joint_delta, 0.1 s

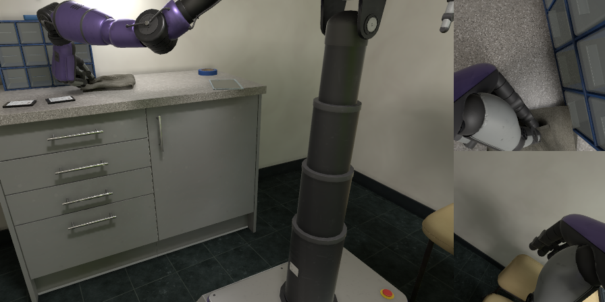R joints 65 3 -61 109 28 -117 72, 661 75 1198, 0 0 -100, 100 0 0, 168, tips 26 -19 216, 37 182 218, 7 183 219, -22 184 213, -49 181 180. L joints -49 16 130 57 51 -89 76, -535 1027 954, 68 50 -54, 60 3 80, 0, tips 23 -70 218, 29 -93 220, 12 -79 110, -18 -75 98, -39 -73 89. Torso joints 628. Camera -663 -636 1231, 43 82 -39, 89 -46 0

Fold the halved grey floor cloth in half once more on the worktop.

Rt500500500 L498501500500500498501501t507462485i507535484m500501500r500500500l501501500
